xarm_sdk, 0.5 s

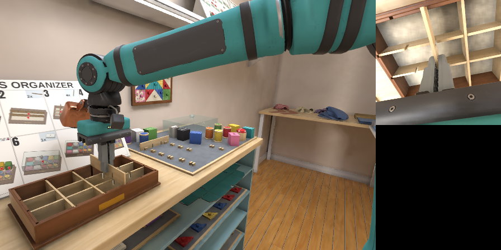R 682 -33 915, 1 0 -100, 37 93 0, 3. Camera 365 355 1136, 27 -94 -22, -96 -28 4
arm.set_servo_cartesian([682.3, -32.6, 915.5, 179.8, 0.8, 158.3])
arm.set_gripper_position(24)

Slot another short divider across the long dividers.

arm.set_servo_cartesian([682.7, -33.1, 911.9, 179.8, 0.8, 158.3])
arm.set_gripper_position(2)
